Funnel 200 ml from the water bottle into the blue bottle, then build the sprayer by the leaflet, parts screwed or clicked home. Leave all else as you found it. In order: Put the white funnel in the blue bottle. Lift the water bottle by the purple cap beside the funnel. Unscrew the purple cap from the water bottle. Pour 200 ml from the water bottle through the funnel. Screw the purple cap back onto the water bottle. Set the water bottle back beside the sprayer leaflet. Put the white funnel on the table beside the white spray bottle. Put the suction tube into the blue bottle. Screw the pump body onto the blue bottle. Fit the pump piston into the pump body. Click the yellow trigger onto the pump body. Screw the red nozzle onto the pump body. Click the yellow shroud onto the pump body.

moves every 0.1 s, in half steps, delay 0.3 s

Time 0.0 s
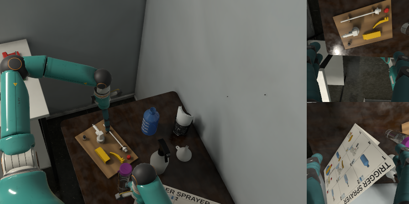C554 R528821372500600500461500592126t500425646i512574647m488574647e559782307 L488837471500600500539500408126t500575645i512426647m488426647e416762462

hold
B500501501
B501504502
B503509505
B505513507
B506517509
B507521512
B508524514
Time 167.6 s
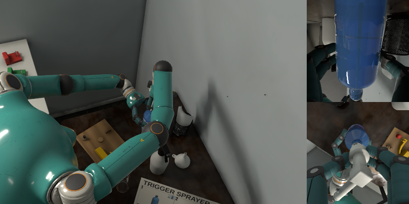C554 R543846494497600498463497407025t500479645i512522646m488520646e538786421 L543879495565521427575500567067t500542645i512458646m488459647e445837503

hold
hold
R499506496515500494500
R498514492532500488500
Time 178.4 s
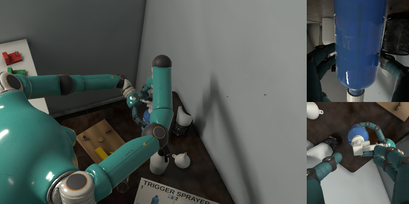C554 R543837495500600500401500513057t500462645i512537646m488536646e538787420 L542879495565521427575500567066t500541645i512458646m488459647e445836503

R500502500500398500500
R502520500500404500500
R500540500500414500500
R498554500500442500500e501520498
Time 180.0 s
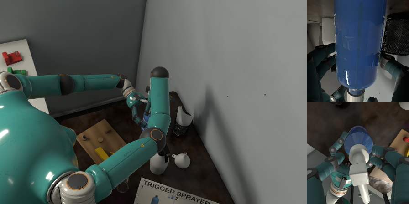C554 R543856495500600500463500407046t500468645i512531646m488531646e537796420 L542879495565521427575500567066t500541645i512458646m488459647e445837503

Rt500504500i500495500m500496500
Rt500504500i500495500m500496500
Rt500504500i500495500m500496500
Rt500504500i500501500m500496500
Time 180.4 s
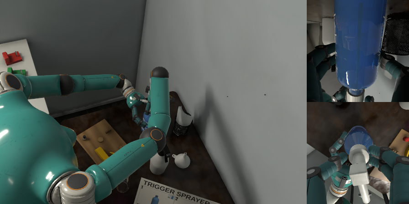C554 R543856495500600500463500407035t500474645i512525646m488526646e537796420 L542879495565521427575500567066t500541645i512458646m488459647e445837503

Rt500500501i500499500m500501500
Rt500510497i500491498m500493498
Rt500521491i500482494m500484495
Rt500522490i500482493m500483494
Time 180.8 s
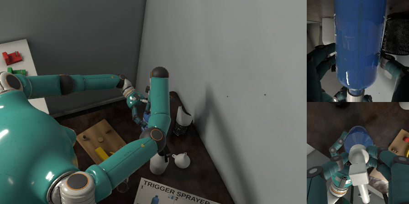C554 R543856495500600500463500407030t500477646i512523647m488523647e537796420 L542879495565521427575500567066t500541645i512458646m488459647e445837503

Rt500523490i500481493m500482494
R500500500500504500500
R500500500500540500500t500522491
R502500500500584500500
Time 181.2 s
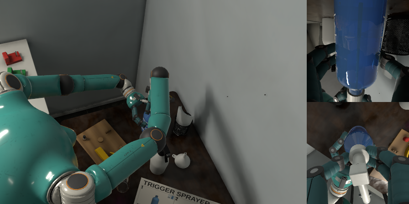C554 R543856495500600500463500407026t500479645i512521646m488521646e537796420 L542879495565521427575500567066t500541645i512458646m488459647e445837503

R502500500500606500500
R501500498500610500500
R501500498500608498500t500523490i500480493m500482494e503502495
R500500498500608498500
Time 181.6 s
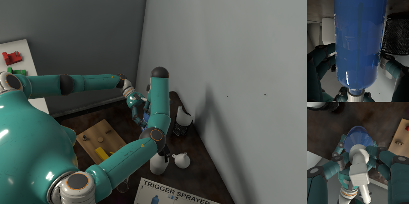C554 R543856495500600500428500430026t500479645i512521646m488521646e536797420 L542879495565521427575500567066t500541645i512458646m488459647e445837503

R500500498500610500500t500525489i500479492m500481493
R500500498502610500500t500526488i500478492m500480493
R499502496500610500500t500528487i500477491m500478492
R499502496500610500500t500530485i500475490m500477491
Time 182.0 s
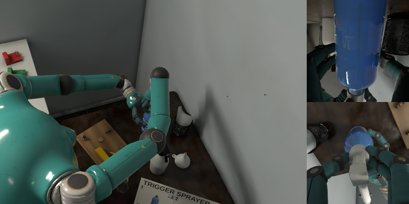C554 R543856494500600500400500505025t500479645i512521646m488521646e537798420 L542879495565521427575500567066t500541645i512458646m488459647e445837504

R498500499500610500500e500502498
R498500499500610500500
R498502499500610500500
R498502500500610500500
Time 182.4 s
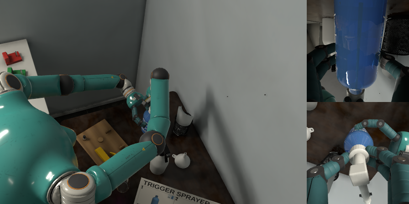C554 R543856494500600500437500578025t500479645i512521646m488521646e537800419 L542879495565521427575500567066t500541645i512458646m488459647e445837503

R496500501500608500500
R496500501500608500500
R498500500500610500500
R498500500500610500500e495504503
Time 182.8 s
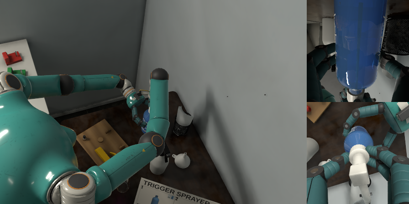C554 R543856494500600500515500599025t500479645i512521646m488521646e536802419 L542879495565521427575500567066t500541645i512458646m488459647e445837503

R499502502500610500500
R499502502500608500500
R499502502500592500500
R500500502500572500500
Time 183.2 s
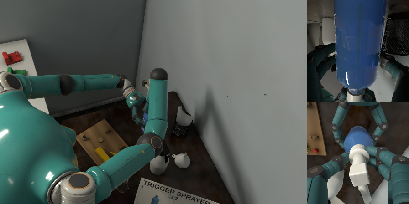C554 R542856494501600500583499556025t500479645i512521646m488521646e535804420 L542879495565521427575500567066t500541645i512458646m488459647e445836503

R500500500500562500500
R500500500500560500500
R500500502500562500500e500502502
R500500502500562502500
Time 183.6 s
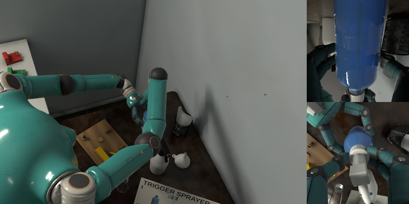C554 R542856494501600500600499495025t500479645i512521646m488521646e533806421 L542879495565521427575500567066t500541645i512458646m488459647e445836503

R500500502500562500500
R500500502500560500500
R500500500500482500500 L500500500500500500500
hold
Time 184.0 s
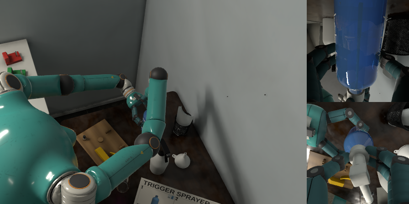C554 R542857495500600500587500451025t500479645i512521646m488521646e533807421 L542879495565521427575500566066t500541645i512458646m488459646e445837504

hold
R500500500
hold
Lt500479496i500517498m500518497
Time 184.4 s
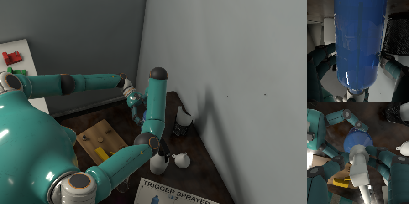C554 R542857495501600500588499453025t500479645i512521646m488521646e532807421 L542879495564521426575500566066t500541645i512458646m488459646e445837504

Lt500496500i500503500m500503500
Lt500501500i500499500m500499500
Lt500502500i500498500m500498500
Lt500503500i500497500m500497500
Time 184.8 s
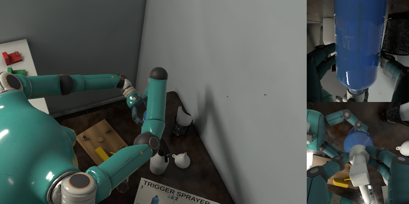C554 R542857495501600500588499453025t500479645i512521646m488521646e532807421 L542879495565521427575500566066t500542645i512458646m488459646e445837504

Lt500506500i500495500m500495500
Lt500514500i500487500m500486500
Lt500513500i500489500
hold
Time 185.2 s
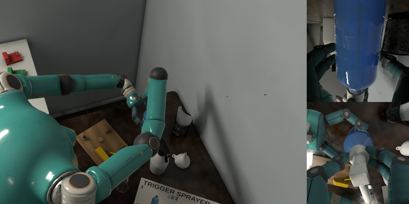C554 R542857495501600500588499453025t500479645i512521646m488521646e532807421 L542879495565521427575500566073t500545645i512454646m488456647e445837504

Lt500503500
hold
hold
hold
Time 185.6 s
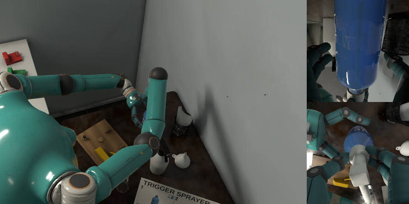C554 R542857495501600500588499453025t500479645i512521646m488521646e533807421 L542879495565521427575500566098t500558645i512443647m488443647e445837504

hold
R500500500500486502500 L494496508t500502500i500497500m500498500
R500496500500450502500 L475488526
R500494500500422500500 L461480544t500504500i500496500m500496500
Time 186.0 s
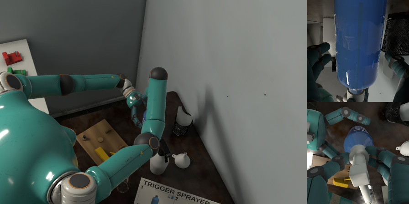C554 R542857495501600500588499453025t500479645i512521646m488521646e533807421 L542879495565521427575500566099t500559645i512443647m488443647e445837504

R498494500500410500500 L456478549i500497500
R500494498500410500500 L464480541
R501496498500410500500e509486496 L480490521
R502498500500410500500 Lm500499500
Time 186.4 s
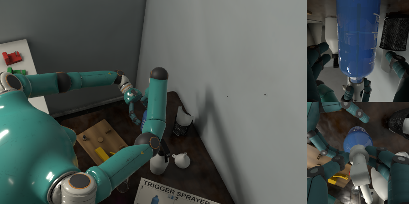C554 R542856495500600500600500493025t500479645i512521646m488521646e533806421 L537876502565521427575500566105t500562646i512439647m488440647e438837509

R502498500500410502500
R500502500500424502500
R500504500500458500500
R500504500
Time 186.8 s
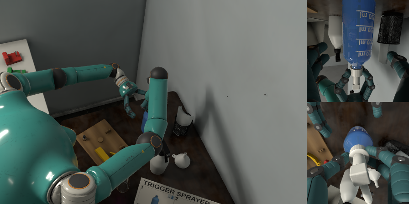C554 R542856494500600500582500558025t500479645i512521646m488521646e535803420 L533874506565521427575500566108t500563645i512438647m488438647e436836510

hold
Rt500518493i500485495m500485495
Rt500503499i500497499m500497499
Rt500499500i500501500m500501500
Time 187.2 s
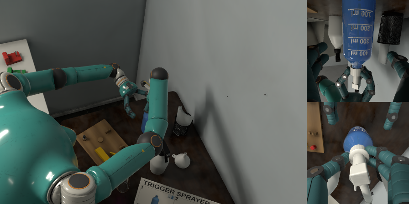C554 R543856494500600500563500578025t500479645i512521646m488521646e535803420 L533874506565521427575500566108t500563645i512438647m488438647e436836510

Rt500498500i500502500m500503500
Rt500498500i500503500m500504500
R500502500t500495500i500507500m500506500
Rt500486500i500513500m500511500
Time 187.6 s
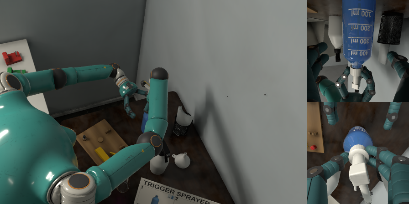C554 R543856494500600500563500578029t500477645i512522647m488523646e535803420 L533874506565521427575500566108t500563645i512438647m488438647e436836510

Rt500485500i500511500m500510500
Rt500491500
Rt500498500
R500490500
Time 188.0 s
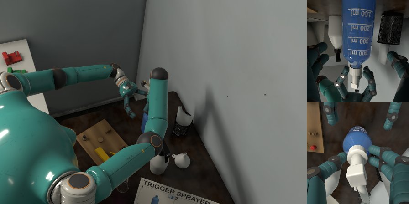C554 R543857494500600500563500578047t500467645i512532647m488531646e535803420 L533874506565521427575500566108t500563645i512438647m488438647e436836510

R500464500
R500442500i500501500m500501500
R500434500
R500436500i500501500m500501500
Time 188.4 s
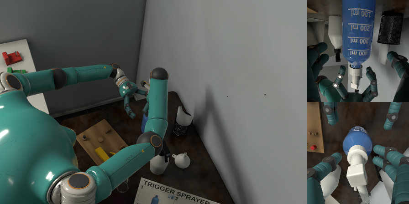C554 R542855494500600500563500578057t500462645i512536647m488535646e535802420 L533874506565521427575500566108t500563645i512438647m488438647e436836510

R502436500
R500446500
R500472500
R500494500
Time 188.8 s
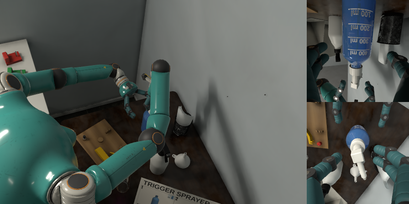C554 R542841494500600500563500577057t500462645i512536647m488536646e536795421 L533874506565521427575500566108t500563645i512438647m488438647e436836510

hold
hold
hold
R501498496 L484494493507498513500t500497500i500502500m500502500
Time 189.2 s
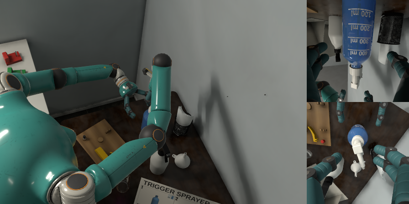C554 R543835494500600500563500577057t500462645i512537647m488536646e536793422 L533874506565521427575500566108t500563645i512438647m488438647e436836510

R504496489e514496489 L470490484514496524500t500494500i500510500m500510500
R505496485 L460488478517496527500t500493500i500512500m500512500
R507494484 L452488472522496532500t500490500i500512500m500512500
R508494482 L443486466527494539500t500492500i500512500m500512500
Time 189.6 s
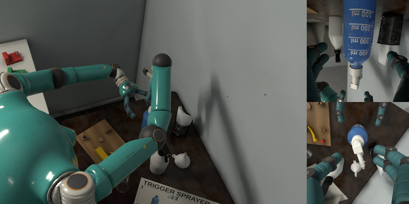C554 R543835494500600500563500578057t500462645i512537647m488536646e538793420 L531873505564528428574502567105t500562645i512440647m488439647e427837514

R506494480 L429488459531492544500t500493500i500512500m500512500
R506496480e516496482 L419492453531492544500t500494500i500512500m500512500
R506496482e516490482 L414498448531492544500t500493500i500512500m500512500e467434536
R507494484e515490484 L412502447533492544500t500491500i500512500m500512500e486446526
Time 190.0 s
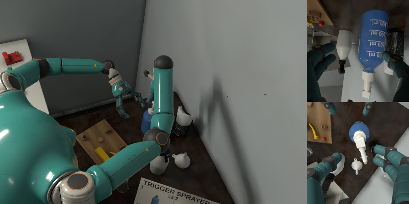C554 R544834490500600500563500577057t500462645i512537647m488536646e541793417 L519871499556557439570508571079t500551645i512455647m488455647e411827525

R505496486e513492485 L410506449535490543500t500491500i500511500m500511500
R505496486e511490487 L411508451534490541500t500488500i500505500m500505500
R506496488e511490487 L413512452532488540500t500488500i500504500m500505500
R504496491e510490489 L415516452531488536500t500488500i500503500
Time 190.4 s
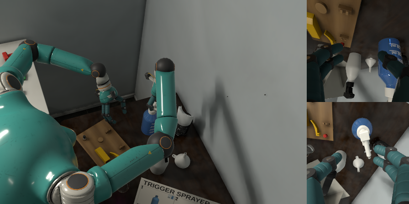C554 R545833486500600500563500577057t500462645i512537647m488536646e544791413 L499872488536585461561510578056t500542645i512469647m488469647e407814532

R504496491e508494490 L413518451533488535500t500495499i500506499m500506499
R502496491 L413518452530488534500t500498500i500502500m500502500
L444512470522492524500t500495499i500503499m500504499
L479504488t500486496i500509497m500509497
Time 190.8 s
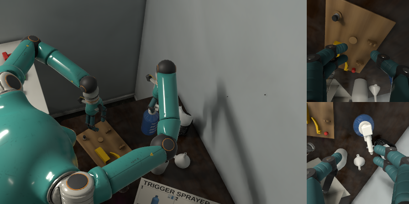C554 R546832484500600500563500578057t500462645i512537647m488536646e546789410 L479875479513598487552505586036t500528646i512475647m488475647e413814531

Lt500499500i500499500m500499500
Lt500503501
L500502500t500505502i500495502m500495502
L500516500
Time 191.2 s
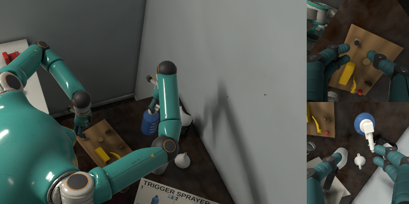C554 R546832483500600500563500577057t500462645i512537647m488536646e547790410 L469877474501600501547499588021t500519643i512482645m488482645e418817529

L500532500t500499500i500501500m500501500
R500500500 L500540500t500498499i500502499m500503499
L502542501t500499500i500502500m500502500
L500544502498500500500t500499500i500501500m500501500
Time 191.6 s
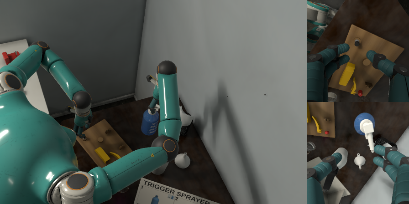C554 R546832483500600500563500577057t500462645i512537647m488536646e547790410 L468880474500600500547500588031t500524645i512477647m488477647e417819528

L500542502t500496499i500503499m500503499
L500528502t500500501i500501500m500500501
Lt500499500i500501500m500501500
Lt500501501i500499501m500499501
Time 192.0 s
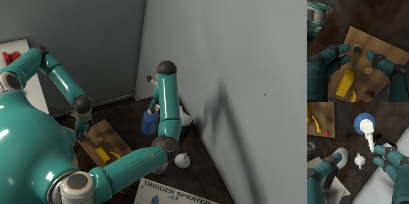C554 R546832483500600500563500577057t500462645i512537647m488536646e547790410 L469889475499600499547501588027t500523645i512479646m488479646e416823527

Lt500499501i500501501m500503500
Lt500496500i500504500m500505500
Lt500495500i500505500m500506500
Lt500495500i500505500m500505500
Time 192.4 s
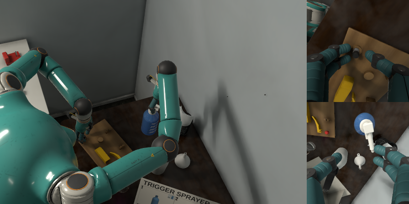C554 R546832483500600500563500577057t500462645i512537647m488536646e547790410 L469892475500600499547501588026t500522645i512479646m488480647e415824526

Lt500495500i500505500m500505500
Lt500495500i500505500m500506500
Lt500495500i500505500m500506500
Lt500495500i500505500m500506500
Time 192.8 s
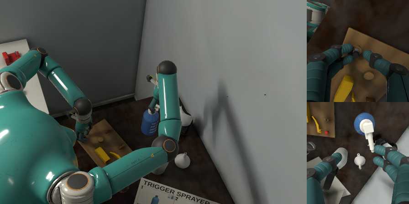C554 R546832483500600500563500577057t500462645i512537647m488536646e547790410 L469892475500600499547501588015t500517645i512484647m488486647e415824526

Lt500495500i500505500m500506500
Lt500499500i500506500m500501500
Lt500498499i500502499m500503499
Lt500495497i500503498m500505497
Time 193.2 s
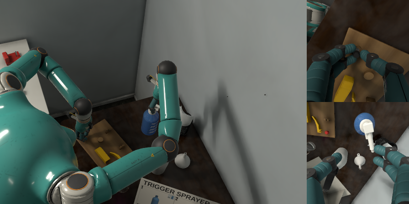C554 R546832483500600500563500577057t500462645i512537647m488536646e547790410 L469892475500600499547501588004t500511646i512490647m488492647e415824526

Lt500494497
Lm500505498
Li500503499
hold
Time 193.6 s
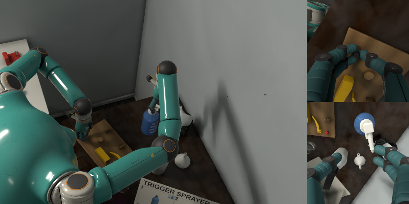C554 R546832483500600500563500577057t500462645i512537647m488536646e547790410 L469892475500600499547501588001t500510645i512491647m488493647e415824526

hold
R503486493503510505500e509488488 L511458504490492494500
R507470486506520515500t500503500i500497500m500497500e519478475 L524418507481480488500
R511452477510534524500t500505500i500496500m500496500e526482461 L537406508468468479500
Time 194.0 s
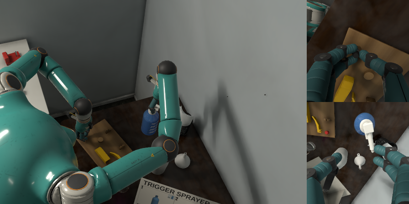C554 R546832483500600500563500577057t500462645i512537647m488536646e547790410 L469892475500600499547501588001t500510645i512491647m488493647e415824526

R514442470514546534500t500503500i500497500m500497500e531496448 L545412508454458472500t500495498i500505498m500504498
R513434466515550538500t500505500i500496500m500497500 L553414508448452469500t500494498
R511438469511552540500t500513497i500490498m500490498 L557418507444450470500m500504498
R510450471510550543500t500502500i500498500m500499500 L561420506440452473500
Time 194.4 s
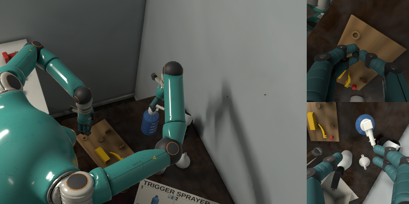C554 R548824479487599507577505564051t500465645i512534647m488534646e552786401 L475875475513597482531513594000t500509645i512491647m488495646e405815531

R509460475509548547500t500508498i500493499m500493499 L563422508437458476500
R504474483505546550500t500498501i500500501m500499501 L565424507434462480500
R501482487502544553500t500504500i500497500m500497500 L569426506430466483500
R498492490501542555500t500499502i500499501m500499501 L573430506427470484500
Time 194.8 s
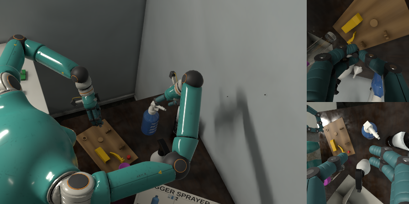C554 R549811473464590526591527532039t500472644i512528646m488529646e557789389 L489856476543577454504550587000t500509645i512491647m488495646e393814531

R498498490499540558500t500503500i500497500m500498500 L575432505425472489500
R496500491496538561500t500500501i500499501m500499501 L575432505424476493500
R494498491490536562500t500504499i500497499m500498500 L573430506425482497500
R492498494484534565500t500499500i500499500m500499500e494542464 L571430506425488503500
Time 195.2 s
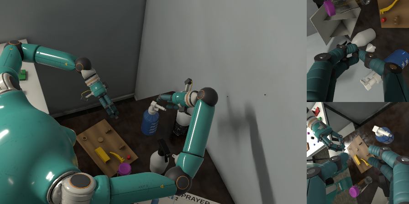C554 R549807471443569544578562503034t500475645i512526646m488526646e558799380 L504839477564541435494587549000t500509645i512491647m488495646e395825527

R490498492483530568500e492542465 L571428504424492507500
R490498492479528570500 L572426502422496510500
R490498492479524567500 L568432501427500511500
R493498496487514540500 L541458501455500508500
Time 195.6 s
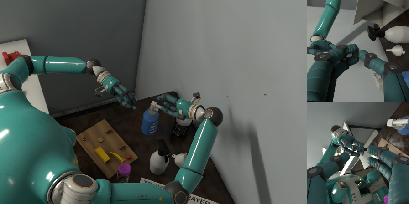C554 R547806469430542557538590480031t500476645i512524646m488524646e557809372 L521822478572503431489599492000t500509645i512491647m488495646e407836519

R498500499495506514500 L512486499
Lt500496498m500503499
L500502500500500498500t500497499i500504499
hold
